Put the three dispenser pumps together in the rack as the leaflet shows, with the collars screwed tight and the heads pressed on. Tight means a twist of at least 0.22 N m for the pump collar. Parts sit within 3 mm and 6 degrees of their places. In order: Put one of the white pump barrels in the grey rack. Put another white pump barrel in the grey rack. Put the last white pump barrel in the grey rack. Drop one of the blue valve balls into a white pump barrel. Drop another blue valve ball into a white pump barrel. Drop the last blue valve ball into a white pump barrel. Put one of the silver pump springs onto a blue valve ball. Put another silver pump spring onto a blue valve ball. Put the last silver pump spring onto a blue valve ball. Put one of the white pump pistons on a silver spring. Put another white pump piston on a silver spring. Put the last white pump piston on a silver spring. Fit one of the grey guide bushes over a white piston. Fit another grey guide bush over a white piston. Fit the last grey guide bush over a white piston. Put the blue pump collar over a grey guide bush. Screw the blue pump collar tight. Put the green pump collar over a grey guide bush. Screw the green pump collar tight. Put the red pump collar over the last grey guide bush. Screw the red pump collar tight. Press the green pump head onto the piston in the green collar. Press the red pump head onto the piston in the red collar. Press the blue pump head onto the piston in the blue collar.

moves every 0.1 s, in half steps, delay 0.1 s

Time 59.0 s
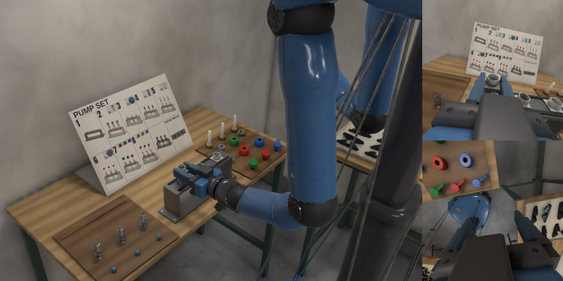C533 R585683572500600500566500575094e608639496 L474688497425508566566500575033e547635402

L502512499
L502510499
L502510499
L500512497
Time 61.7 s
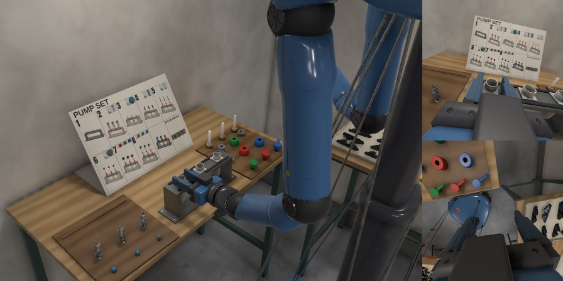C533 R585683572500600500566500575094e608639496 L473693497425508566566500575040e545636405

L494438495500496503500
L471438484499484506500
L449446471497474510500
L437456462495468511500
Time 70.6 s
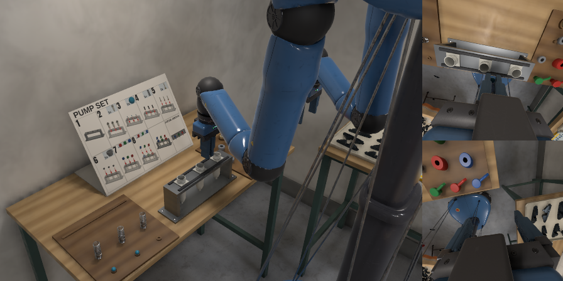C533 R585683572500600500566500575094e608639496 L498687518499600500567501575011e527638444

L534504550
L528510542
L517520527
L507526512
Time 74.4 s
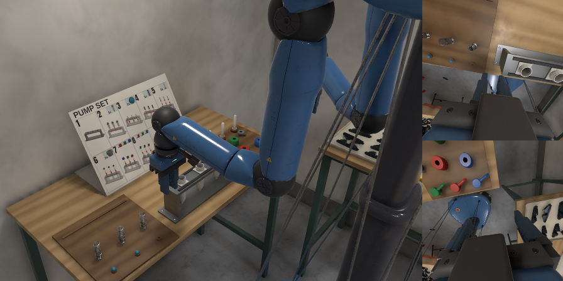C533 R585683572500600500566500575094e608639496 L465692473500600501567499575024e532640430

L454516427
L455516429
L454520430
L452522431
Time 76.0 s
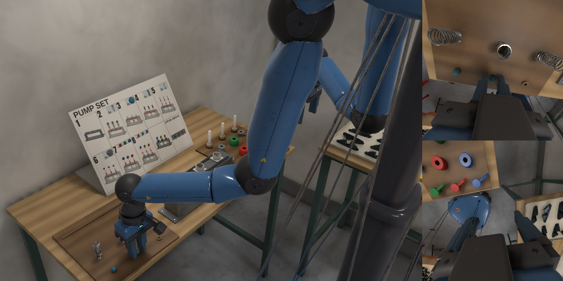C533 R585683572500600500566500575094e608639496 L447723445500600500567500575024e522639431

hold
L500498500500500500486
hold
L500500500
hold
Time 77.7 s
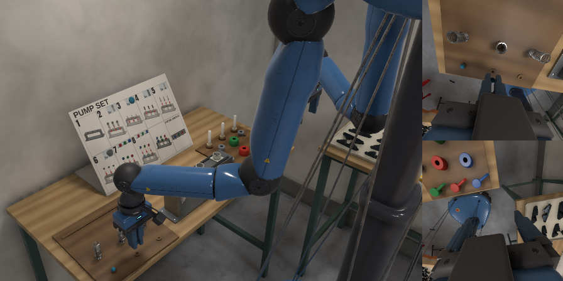C533 R585683572500600500566500575094e608639496 L446709445499600500567500575011e525639431

L514428519
L526444538
L537462557
L546476570
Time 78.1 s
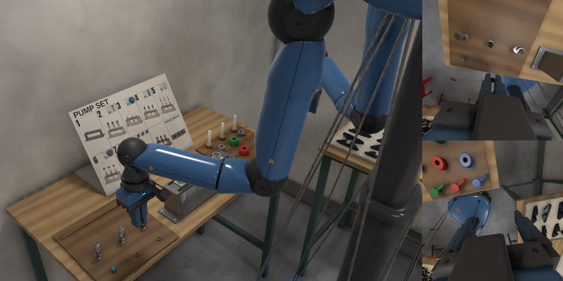C533 R585683571500600500566500575094e608639496 L452696453499600500567500575011e529640430

L549480573
L548478572
L545480571
L548486572
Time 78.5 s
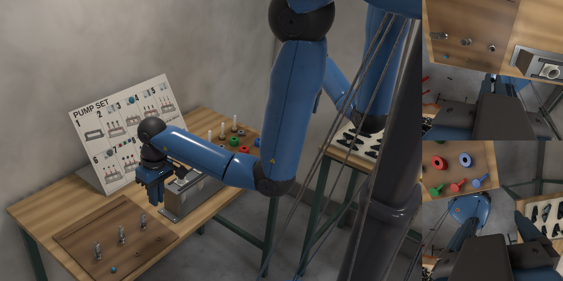C533 R585683572500600500566500575094e608639496 L462692469499600500567501575011e532640430

L548492572
L548494572
L547494575
L547496575
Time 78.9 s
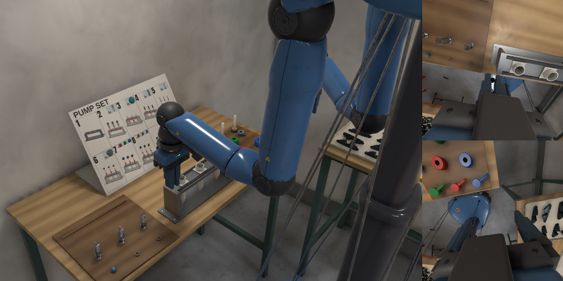C533 R585683572500600500566500575094e608639496 L472690485499600500567501575011e531640431

L547500575
L548502572
L543502565
L536500560
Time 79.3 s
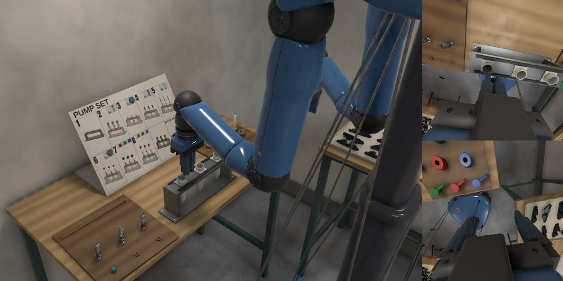C533 R585683572500600500566500575094e608639496 L482690500499600500567501575011e529639435

L532502554
L529504546
L522510533
L513518521
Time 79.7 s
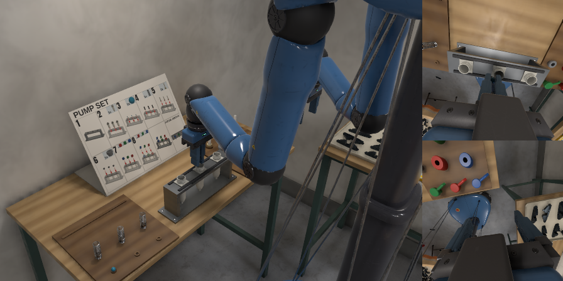C533 R585683572500600500566500575094e608639496 L489691510499600500567501575011e527639440

L505520511
L504516505
L501508502
hold
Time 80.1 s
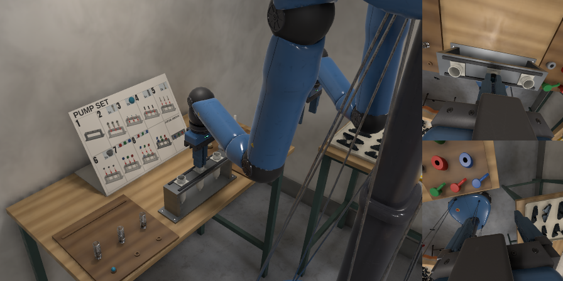C533 R585683572500600500566500575094e608639496 L489695512499600500567500575011e527639441

hold
L500500500500500500513
hold
hold
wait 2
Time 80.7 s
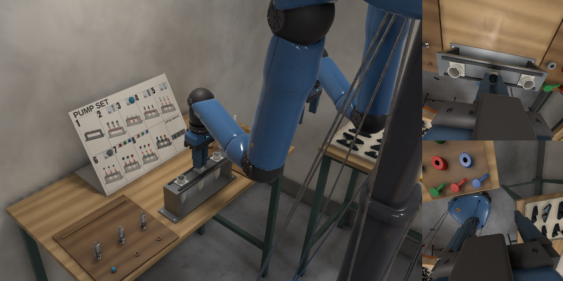C533 R585683572500600500566500575094e608639496 L489695512500600500567500575024e527639441

hold
hold
hold
hold
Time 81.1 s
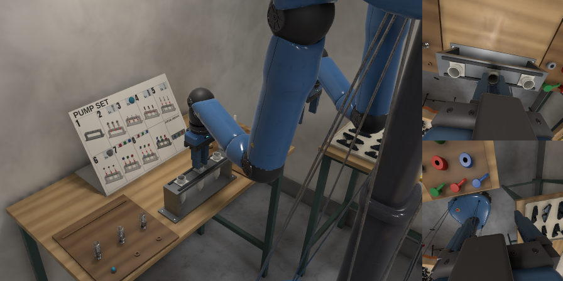C533 R585683572500600500566500575094e608639496 L489695512500600500567500575024e527639441

hold
L497490492
L491480484
L482484469
L471494454
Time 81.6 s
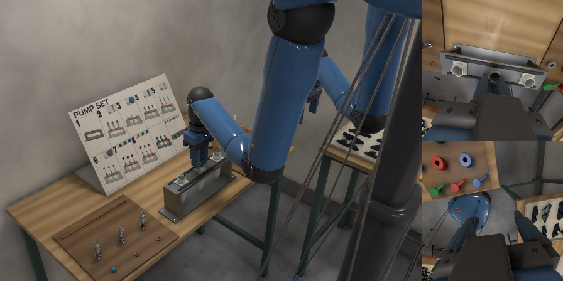C533 R585683572500600500566500575094e608639496 L488692509499600501567500575024e527639439

L462498441
L458498432
L457498427
L456498426499500498500
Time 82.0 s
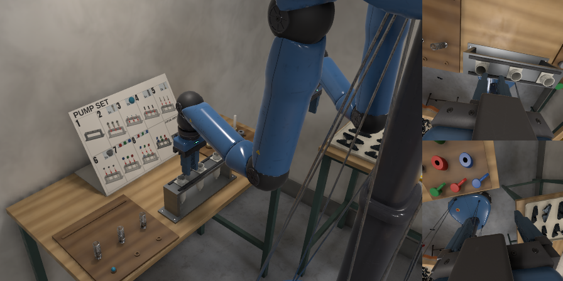C533 R585683572500600500566500575094e608639496 L479692496500600501567500575024e530640433

L452498428
L452498431
L452500431
L452504431
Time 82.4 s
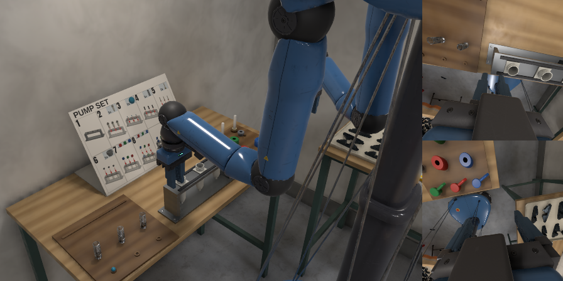C533 R585683572500600500566500575094e608639496 L469691480501600501567499575024e531640430

L450508432
L452512434
L449514433
L448512432
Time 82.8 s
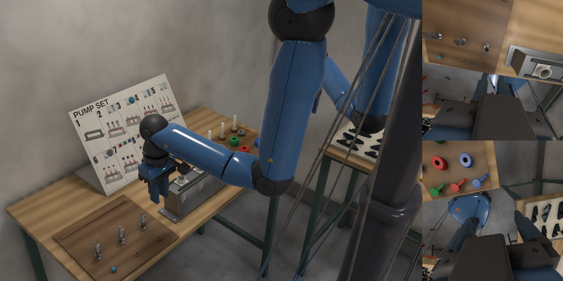C533 R585683572500600500566500575094e608639496 L459693465501600501567499575024e530640431

L448512432
L449512433
L449512433
L449512433
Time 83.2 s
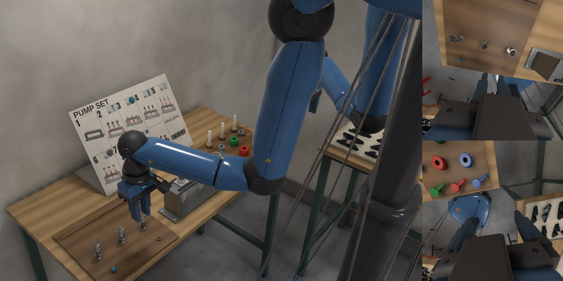C533 R585683572500600500566500575094e608639496 L448696450501600501567499575024e524639431

L450510432
L452512434
L458526442
L464542454
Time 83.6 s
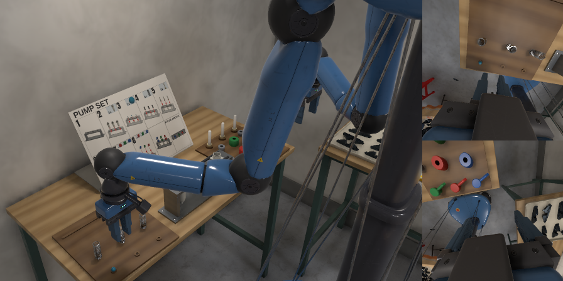C533 R585683572500600500566500575094e608639496 L437699435501600501567499575024e515638430

L478556474
L493562490
L502558499
L503550500
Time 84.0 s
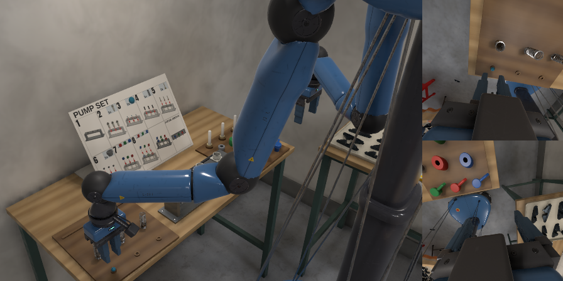C533 R585683571500600500566500575094e608639496 L433712430501600500567499575024e510637429

L503542500
L503534500
L501526502
L501518502
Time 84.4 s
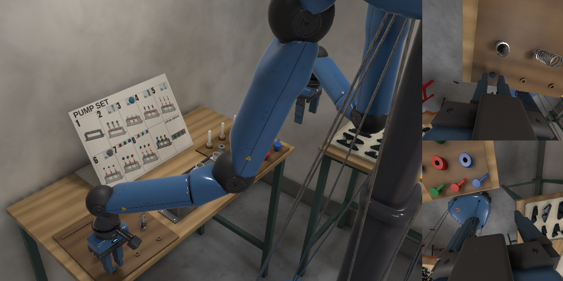C533 R585683572500600500566500575094e608639496 L434721430501600500567499575024e508636429

L500508500
hold
hold
hold
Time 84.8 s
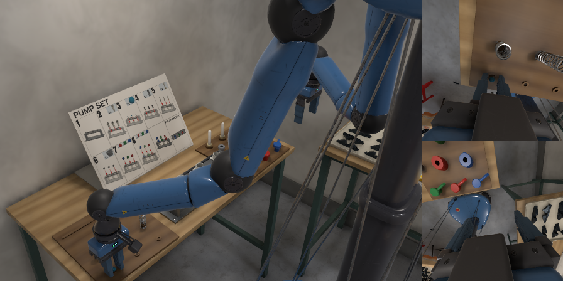C533 R585683572500600500566500575094e608639496 L433723430500600500567500575024e508636429

L502500499500500500486
hold
hold
hold
L501500502500500500497
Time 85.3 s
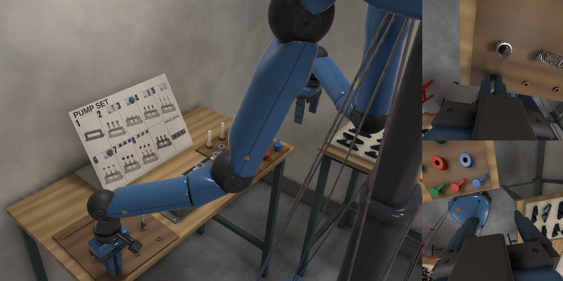C533 R585683572500600500566500575094e608639496 L434723430500600500567500575011e508636429

hold
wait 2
L501488502
L501472502
L497456500
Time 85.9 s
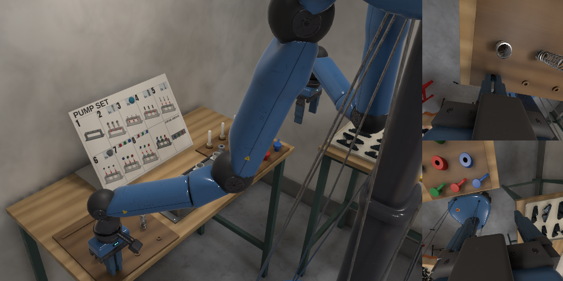C533 R585683572500600500566500575094e608639496 L434721430500600500567500575011e510637429

L499446498
L499432498
L501424502
L516430518
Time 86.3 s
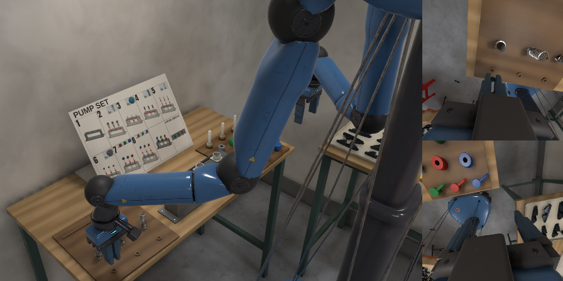C533 R585683572500600500566500575094e608639496 L433707430500600500567500575011e513637429

L532444536
L541464552
L546480563
L549488571
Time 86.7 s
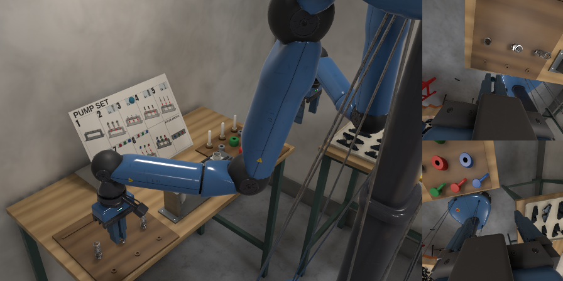C533 R585683572500600500566500575094e608639496 L440697439500600500566500575011e521639431

L548490572
L548490569
L550488568
L551486569
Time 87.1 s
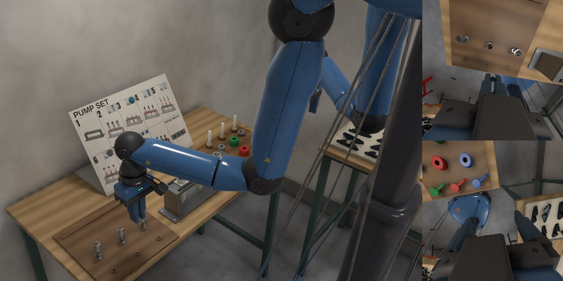C533 R585683572500600500566500575094e608639496 L451694455500600500566500575011e528640431

L551488569
L551488569
L551488569
L546488573
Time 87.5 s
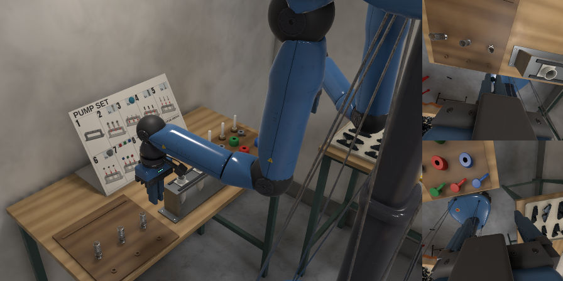C533 R585683572500600500566500575094e608639496 L462691470500600499566500575011e531640430

L541492574
L536494570
L530496565
L526500556
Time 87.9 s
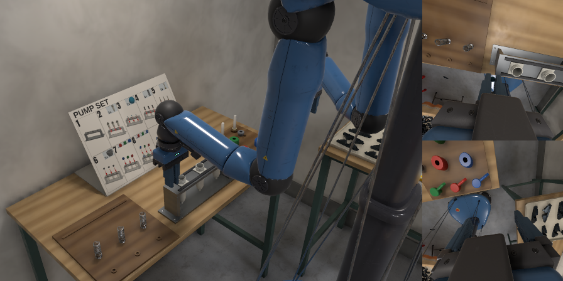C533 R585683572500600500566500575094e608639496 L471690485500600499566500575011e529640433

L521504546
L518512534
L512518523
L505520514
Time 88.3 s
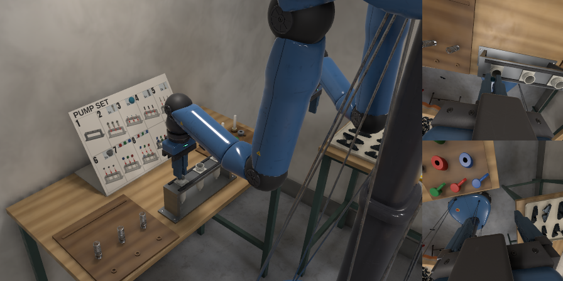C533 R585683572500600500566500575094e608639496 L475692495500600500566500575011e528639435

L501516504
L500508500
L500502500
L500500500
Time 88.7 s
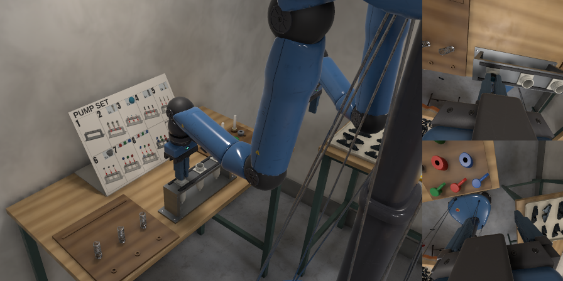C533 R585683572500600500566500575094e608639496 L476695496500600500566500575011e527639435

hold
L500500500500500500519
hold
hold
hold
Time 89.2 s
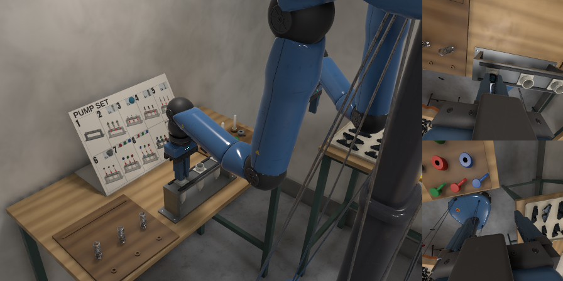C533 R585683572500600500566500575094e608639496 L476695496500600500566500575029e527639436

hold
hold
hold
hold
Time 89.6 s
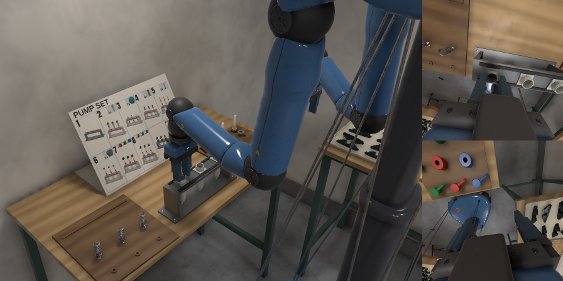C533 R585683572500600500566500575094e608639496 L476695496500600500566500575030e527639436

L496490495
L489482488
L475484476
L462490466501500502500
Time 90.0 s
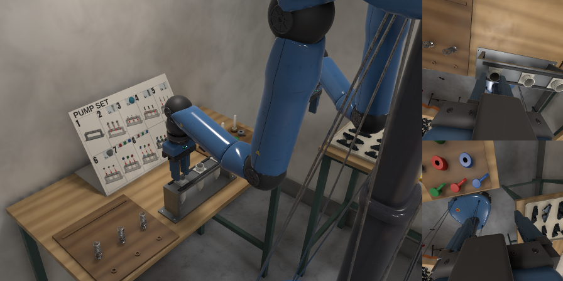C533 R585683572500600500566500575094e608639496 L473692493500600500567500575030e527639435

L449496458
L441500449
L440504445
L443512445
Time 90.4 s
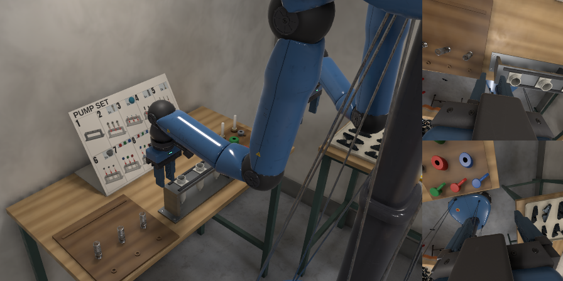C533 R585683572500600500566500575094e608639496 L461692482500600501567499575030e525639435

L445526451
L448538459
L459546468
L472550476
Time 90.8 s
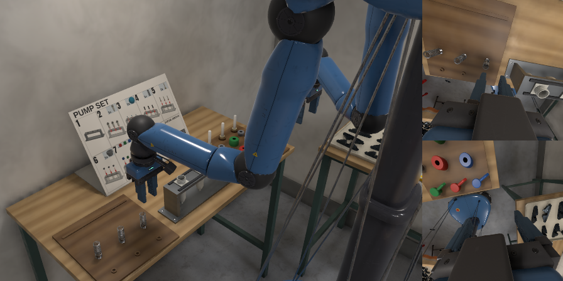C533 R585683572500600500566500575094e608639496 L450700473500600501567499575030e520639436

L485550486
L496548495
L500540500
L501532502
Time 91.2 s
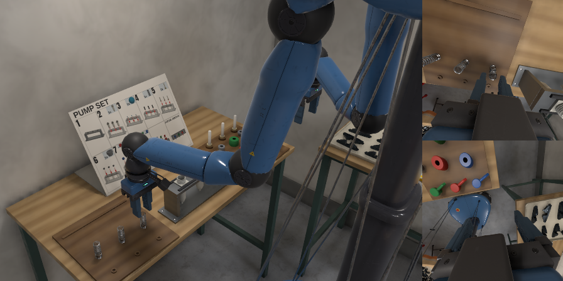C533 R585683572500600500566500575094e608639496 L448710471500600500567500575030e518638436

L501524502
L500516500
L500508500
hold
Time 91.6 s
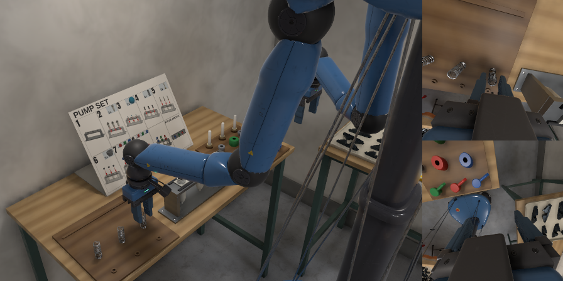C533 R585683572500600500566500575094e608639496 L448714471500600500567500575030e518638437

hold
L500500500500500500486
hold
hold
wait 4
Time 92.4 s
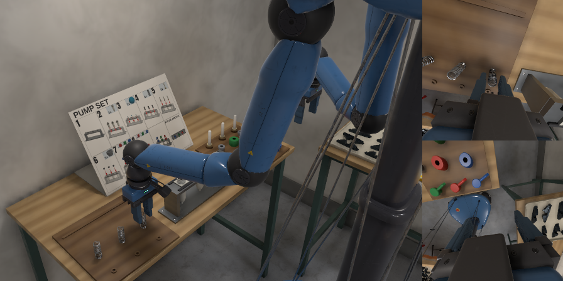C533 R585683572500600500566500575094e608639496 L448714471500600500567500575019e518638437

hold
L500498500
L500498500500500500496
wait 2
L500486500
L500472500
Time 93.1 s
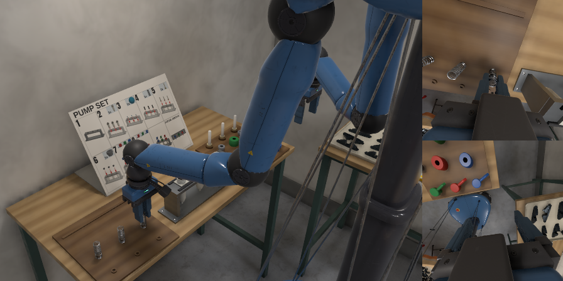C533 R585683572500600500566500575094e608639496 L448714471500600500567500575019e518638436

L500456500
L501442502
L500428500
L501422502
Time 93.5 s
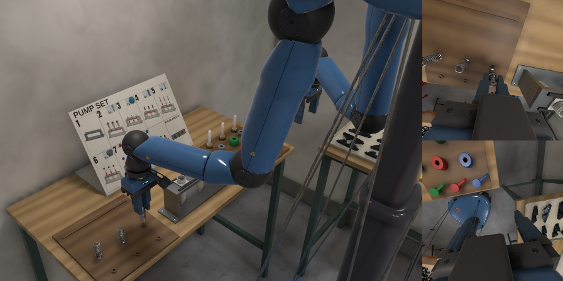C533 R585683572500600500566500575094e608639496 L448703472499600501567500575019e520638436

L514422512
L532428526
L546440536
L555452544
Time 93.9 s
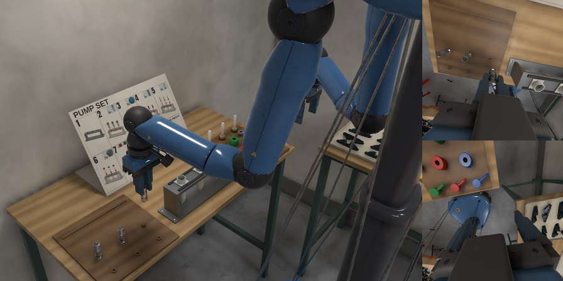C533 R585683572500600500566500575094e608639496 L452686475499600501566500575019e522639436

L560468555
L562482561
L563492563
L565498562
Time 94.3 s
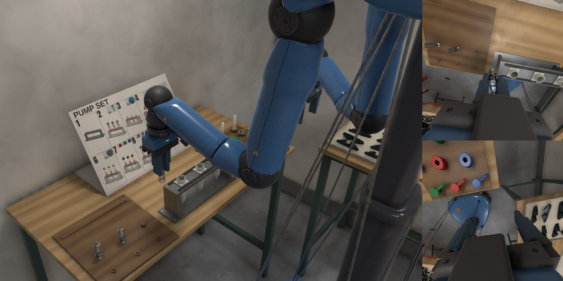C533 R585683572500600500566500575094e608639496 L465680488499600500567500575019e525639437

L563498563
L562496564
L560498565
L560502565
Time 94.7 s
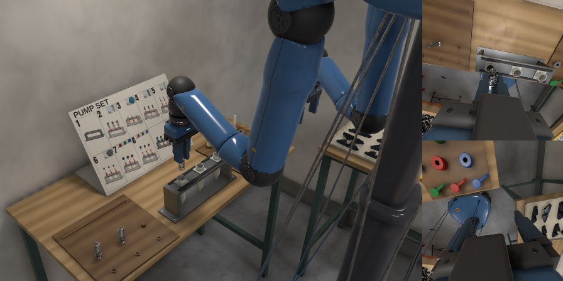C533 R585683572500600500566500575094e608639496 L479679501499600500567500575019e526639440

L561504567
L561500567
L555500559
L549500553
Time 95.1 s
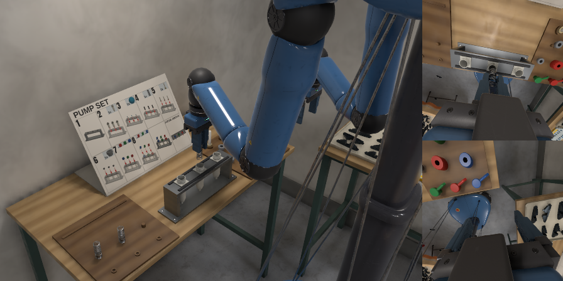C533 R585683572500600500566500575094e608639496 L492680516499600500567500575019e526638446

L543500545
L537500540
L527506530
L519514523
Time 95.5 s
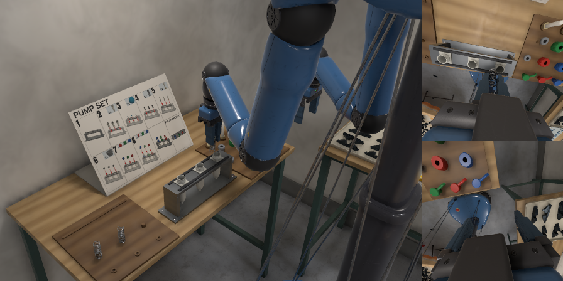C533 R585683572500600500566500575094e608639496 L501680526500600500567500575019e526637451

L511518512
L505518504
hold
hold
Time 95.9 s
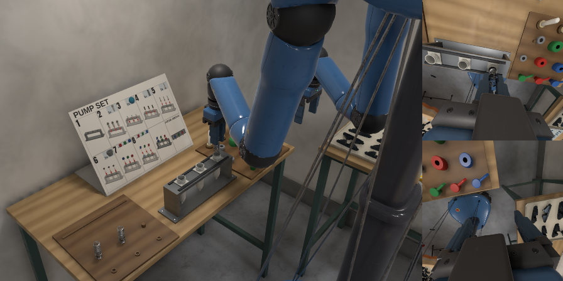C533 R585683572500600500566500575094e608639496 L503684528500600500567500575019e526637452

L500500500
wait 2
L502500499
L502502499
L502506499
